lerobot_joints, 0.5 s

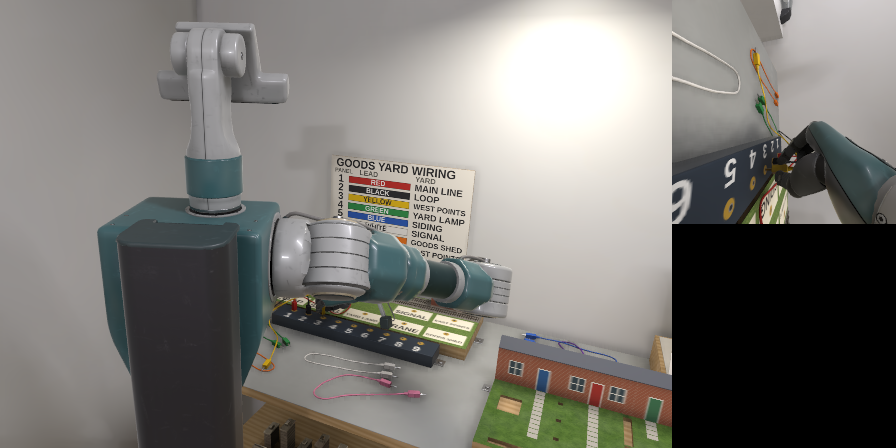R joints 57 52 -79 83 142 -39 -136, 591 -117 62, 60 39 -70, -35 91 20, 1, tips 11 35 124, 16 56 126, 7 45 63, -10 43 55, -22 42 51. Torso joints 728. Camera -616 -199 675, 95 4 -30, 5 -100 2
{"j1.pos": 57.0, "j2.pos": 52.5, "j3.pos": -78.8, "j4.pos": 82.6, "j5.pos": 142.4, "j6.pos": -39.4, "j7.pos": -136.3, "grip.pos": 1, "thumb_x.pos": 10.8, "thumb_y.pos": 34.6, "thumb_z.pos": 124.2, "index_x.pos": 16.4, "index_y.pos": 55.8, "index_z.pos": 125.7, "middle_x.pos": 6.6, "middle_y.pos": 45.0, "middle_z.pos": 62.8, "ring_x.pos": -10.4, "ring_y.pos": 43.4, "ring_z.pos": 55.4, "little_x.pos": -22.0, "little_y.pos": 42.0, "little_z.pos": 50.8, "t1.pos": 728.3}

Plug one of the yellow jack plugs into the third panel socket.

{"j1.pos": 56.8, "j2.pos": 52.1, "j3.pos": -78.2, "j4.pos": 81.3, "j5.pos": 142.5, "j6.pos": -40.4, "j7.pos": -136.8, "grip.pos": 0, "thumb_x.pos": 14.4, "thumb_y.pos": 45.7, "thumb_z.pos": 121.1, "index_x.pos": 17.7, "index_y.pos": 45.0, "index_z.pos": 121.8, "middle_x.pos": 6.6, "middle_y.pos": 44.8, "middle_z.pos": 63.4, "ring_x.pos": -10.6, "ring_y.pos": 43.7, "ring_z.pos": 54.9, "little_x.pos": -21.5, "little_y.pos": 41.9, "little_z.pos": 50.9, "t1.pos": 728.3}
